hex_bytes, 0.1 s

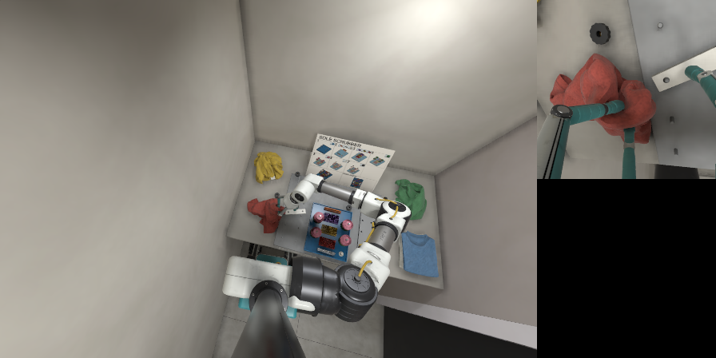R 58 1175 327, -32 95 -2, 51 16 -85, 63, tips 0 -10 200, 84 43 200, -6 8 199. Base. Camera 2033, 0 92 40, 100 0 0

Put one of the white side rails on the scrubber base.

7DC7EA8377BF86E803B91800800800800800800800800800800800800
